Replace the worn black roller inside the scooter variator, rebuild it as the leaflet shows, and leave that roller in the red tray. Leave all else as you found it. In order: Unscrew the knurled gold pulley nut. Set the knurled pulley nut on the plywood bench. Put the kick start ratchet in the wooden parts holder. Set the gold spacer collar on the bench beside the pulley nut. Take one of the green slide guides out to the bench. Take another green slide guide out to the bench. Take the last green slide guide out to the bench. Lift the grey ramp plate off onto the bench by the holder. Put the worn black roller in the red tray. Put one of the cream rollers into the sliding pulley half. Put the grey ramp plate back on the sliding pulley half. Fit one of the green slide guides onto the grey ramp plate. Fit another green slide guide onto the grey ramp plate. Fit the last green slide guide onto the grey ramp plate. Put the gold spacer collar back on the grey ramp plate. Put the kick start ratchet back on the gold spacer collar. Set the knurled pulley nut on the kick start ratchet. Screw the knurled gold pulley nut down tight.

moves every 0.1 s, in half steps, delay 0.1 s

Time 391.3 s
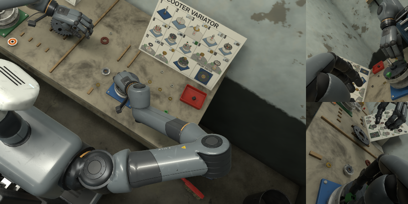C565 R514749372509598519442490581002t517532623i524558625m506545564r486543557e571657284 L470728419552584487418554521031t517477623i526430624m506429625r485429621e356686382

R500504498
hold
hold
hold
R500498500
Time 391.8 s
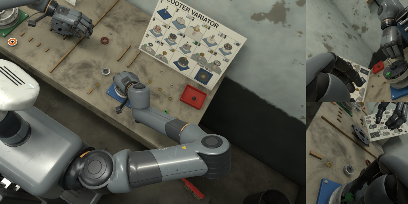C565 R514749372509598519442490581002t517533623i524558625m506545564r486543557e571658284 L470728419552584487418554521031t517477623i526430624m506429625r485429621e356686382

R500496500
hold
hold
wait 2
R502500498
hold
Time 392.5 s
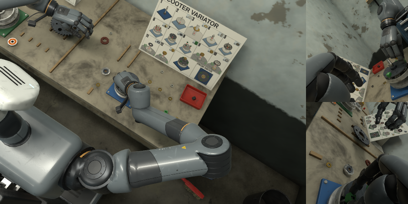C565 R514749372509598519442490581002t517533623i524558625m506545564r486543557e571657284 L470728419552584487418554521031t517477623i526430624m506429625r485429621e356686382

hold
hold
R500500500
hold
R500502500
hold
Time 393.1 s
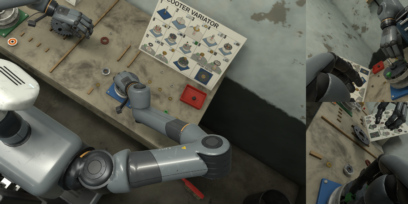C565 R514749372509598519442490581002t517533623i524558625m506545564r486543557e571657284 L470728419552584487418554521031t517477623i526430624m506429625r485429621e356686382

R500502500
R500504500
hold
hold
hold
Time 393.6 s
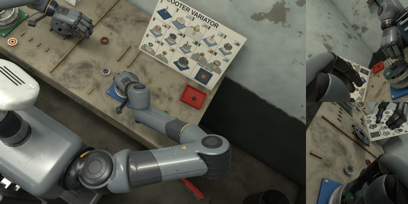C565 R514750372509598519442490581002t517533623i524558625m506545564r486543557e571658284 L470728419552584487418554521031t517477623i526430624m506429625r485429621e356686382

Rt501504499i500495499
Rt500499500i500499500
Ri500501500
Rt500498500i500501500
Rt500498500i500502500
